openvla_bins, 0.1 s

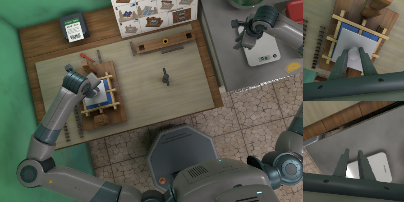R 401 -267 1066, 0 10 100, 26 -96 9, 24. L -269 -41 1068, -1 9 100, 72 -69 7, 33. Base. Camera 1199, 0 -10 -100

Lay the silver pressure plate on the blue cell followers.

128 128 128 128 128 128 48 128 129 129 128 128 126 46 128 128 128
